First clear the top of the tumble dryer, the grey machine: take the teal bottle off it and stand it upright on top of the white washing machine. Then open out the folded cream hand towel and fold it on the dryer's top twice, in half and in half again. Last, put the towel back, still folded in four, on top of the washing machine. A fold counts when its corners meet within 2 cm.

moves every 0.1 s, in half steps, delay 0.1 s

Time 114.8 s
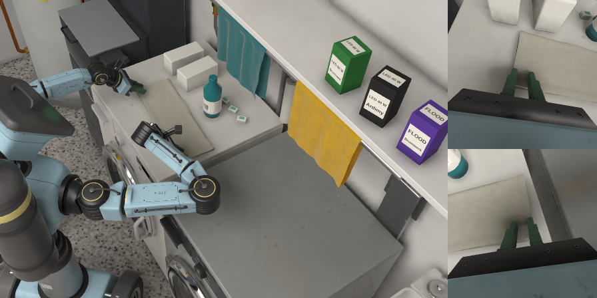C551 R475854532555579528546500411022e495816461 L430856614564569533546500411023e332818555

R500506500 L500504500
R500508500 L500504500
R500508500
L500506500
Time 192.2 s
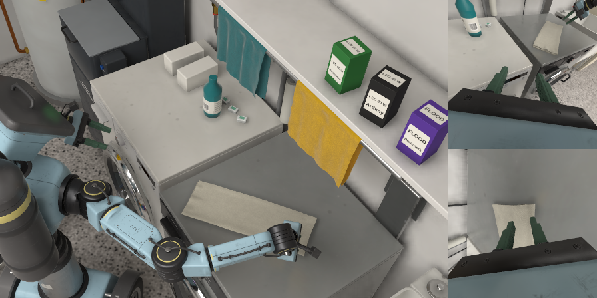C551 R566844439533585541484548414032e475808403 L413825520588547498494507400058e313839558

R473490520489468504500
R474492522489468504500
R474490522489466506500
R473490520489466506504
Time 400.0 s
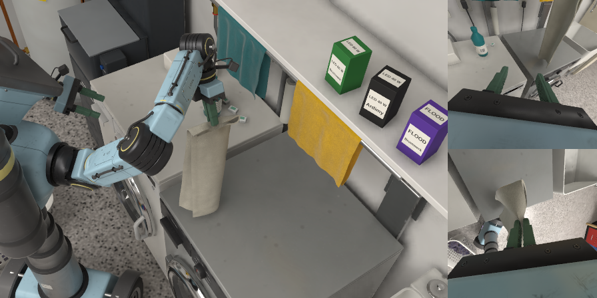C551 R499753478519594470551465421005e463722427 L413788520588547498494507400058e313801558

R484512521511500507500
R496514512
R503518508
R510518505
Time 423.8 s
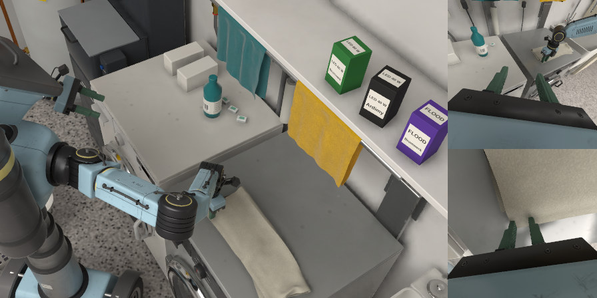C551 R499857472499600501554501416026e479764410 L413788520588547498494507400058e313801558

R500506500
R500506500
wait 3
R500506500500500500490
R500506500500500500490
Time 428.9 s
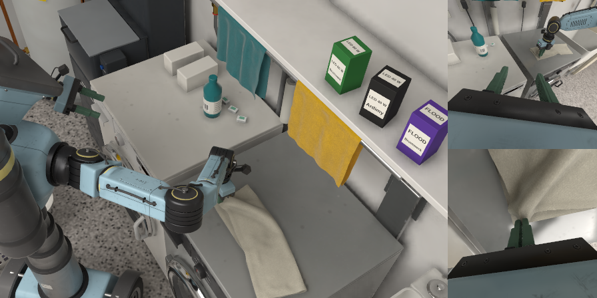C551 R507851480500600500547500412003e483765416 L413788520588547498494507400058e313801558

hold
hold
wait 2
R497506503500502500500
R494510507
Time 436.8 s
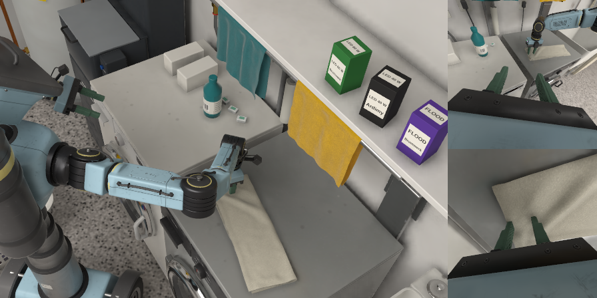C551 R516856498500600500533500406037e492774432 L413788520588547498494507400058e313801558

hold
R500502500
R500504500
R500506500
R500506500
R500506500
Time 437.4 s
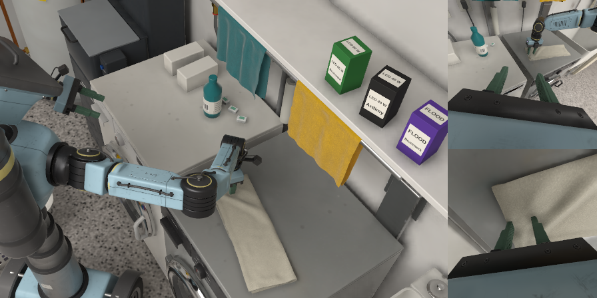C551 R516857498500600500533500406037e492774432 L413788520588547498494507400058e313801558

R500506500
hold
R500506500
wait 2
R500506500500500500490
R500506500500500500490
R500506500500500500490
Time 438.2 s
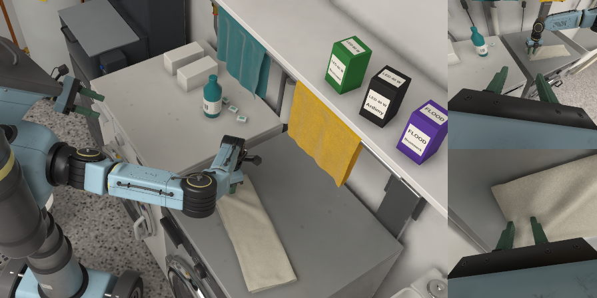C551 R516857498501600500533500406028e492774433 L413788520588547498494507400058e313801558

R500506500498500501490
R500506500498500501490
R500506500500500500491
R499506498500500500493
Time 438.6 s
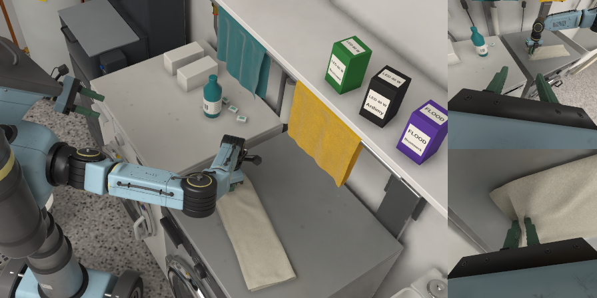C551 R516857498500600500533500406015e492774433 L413788520588547498494507400058e313801558

R499506498500500500495
R499506498500500500495
hold
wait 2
R501494502505500502500
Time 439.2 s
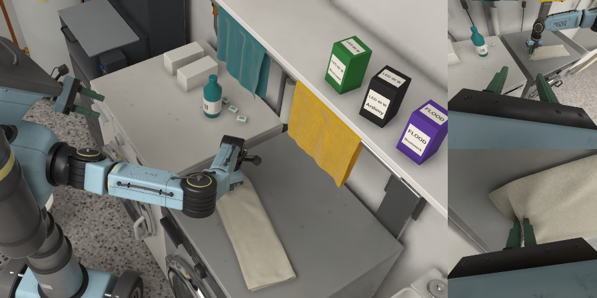C551 R516857498501600500533500405008e492774432 L413788520588547498494507400058e313801558

R498486505510500505500
R496474512515500507500
R494464519521500509500
R491462533527500509500
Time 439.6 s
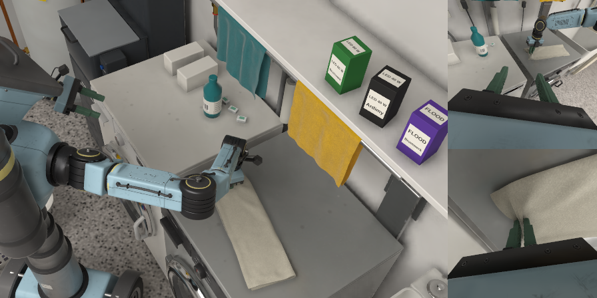C551 R516854499498600507533507406008e491773430 L413788520588547498494507400058e313801558

R484466544529500510500
R482472554529500510500
R480476556528500511500
R478480557525500510500
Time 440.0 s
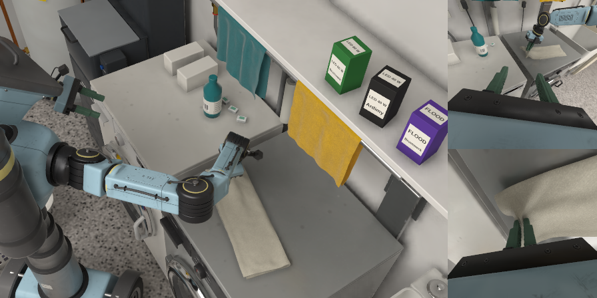C551 R513847508491596527531528409007e490772427 L413788520588547498494507400058e313801558

R480482554522500507500
R479486553519500506500
R480488550517500506500
R484492542515500505500
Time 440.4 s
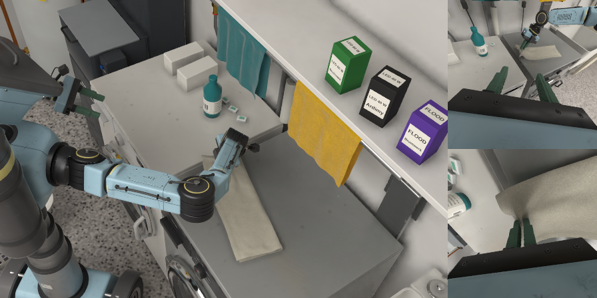C551 R509843520485589542529545415007e491774429 L413788520588547498494507400058e313801558

R488494532512500504500
R494496517
R498498505503500501500
hold
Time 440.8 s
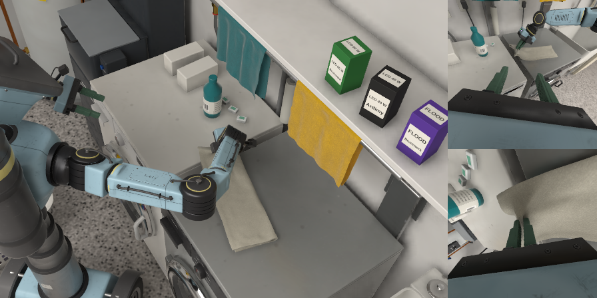C551 R506841527482585549528552419007e491775431 L413788520588547498494507400058e313801558

hold
hold
hold
R505488490507500502500
R509474479512500504500
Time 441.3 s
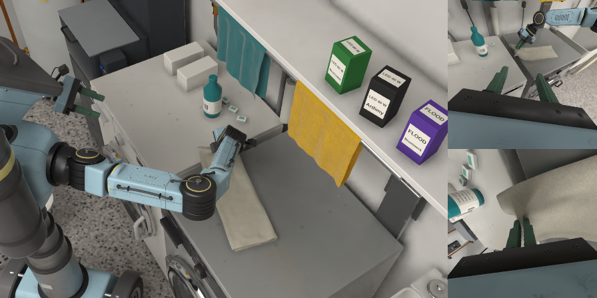C551 R506841527482585550528553420007e491775431 L413788520588547498494507400058e313801558

R512462468517500505500
R513456461522500507500
R519458453522500507500
R523462447520500508500e474508448
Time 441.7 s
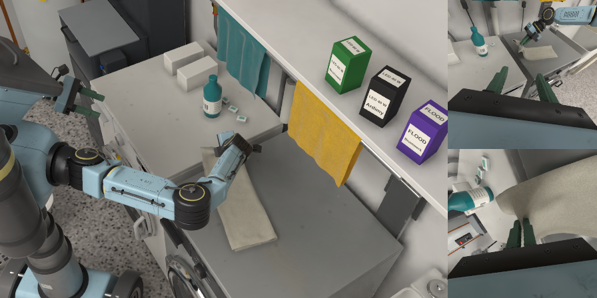C551 R509833519479576561525565428007e488772423 L413788520588547498494507400058e313801558

R523470440517500506500
R524476438517500506500
R524484433515500505500
R524492433512500504500
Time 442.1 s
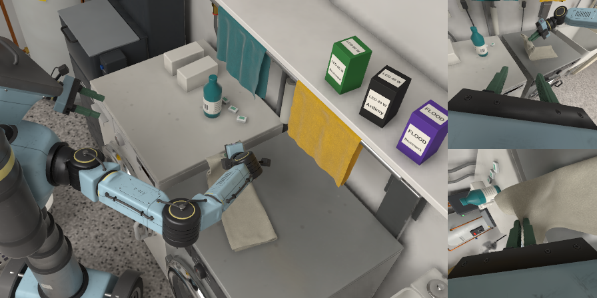C551 R514826506476567571522575437007e482774411 L413788520588547498494507400058e313801558

R524500432510500503500
R524506432510500503500
R524512433508500504500e482534475
R524518433505500502500e482536481
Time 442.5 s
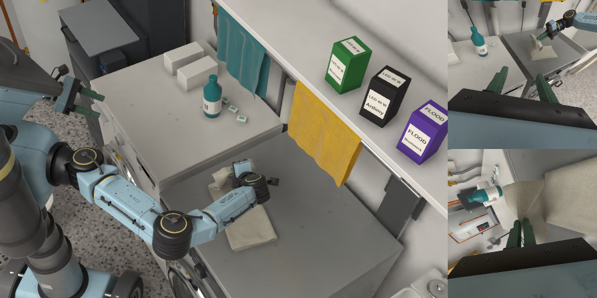C551 R519827491474560575520580443007e476777404 L413788520588547498494507400058e313801558

R522524439503500501500e486534486
R521526441503500501500e490538491
R520528446503500501500e494534496
R519532448
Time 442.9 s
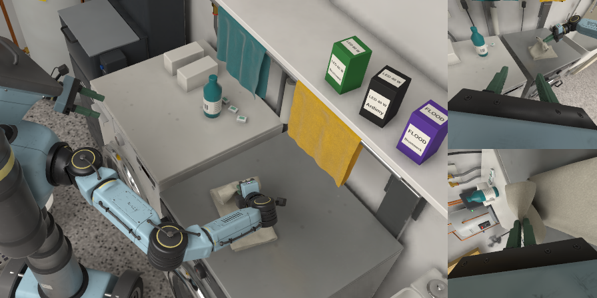C551 R523832477474558577519581445007e473785401 L413788520588547498494507400058e313801558

R517532453
R514530458502500499500
R513528461e499524503
R514528463e500528504
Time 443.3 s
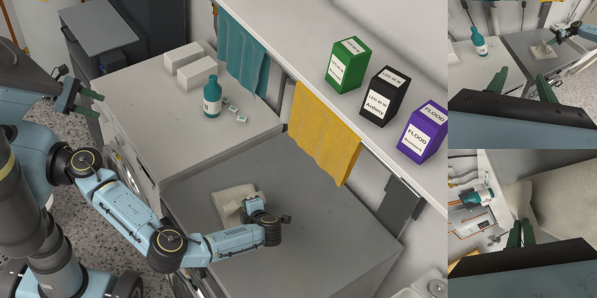C551 R527839468474557578519582446007e473789401 L413788520588547498494507400058e313801558

R512526468e500526506
R510522475
R505512485
hold
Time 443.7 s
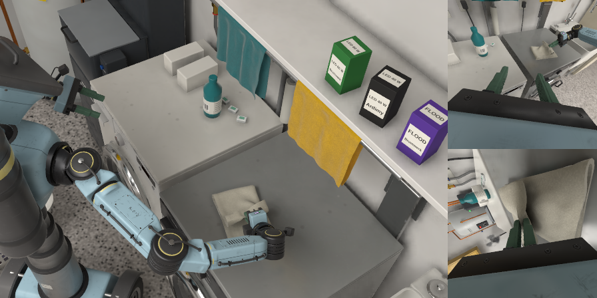C551 R529844461474557578519582446007e473795402 L413788520588547498494507400058e313801558

R500500500
hold
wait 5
R502508493
R505514483
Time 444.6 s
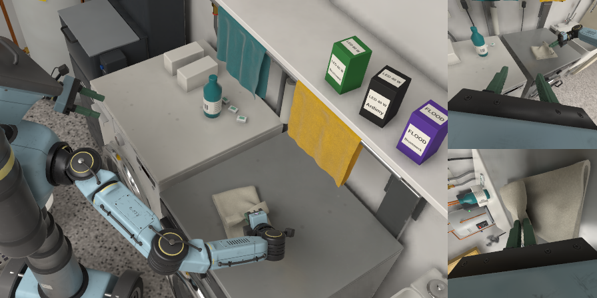C551 R529844461474557578519582446007e473795402 L413788520588547498494507400058e313801558

R508518480499500503500
R508518480
R506516483
R505516485
